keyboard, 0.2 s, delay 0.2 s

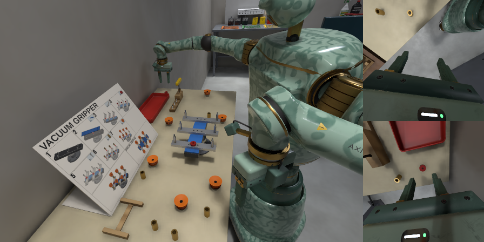R -146 480 1215, -1 100 1, -97 -1 23, 43. L 140 384 268, 0 100 1, 93 0 38, 74. Base. Camera 566, -4 55 83, 100 7 0

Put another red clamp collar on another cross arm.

R> f4
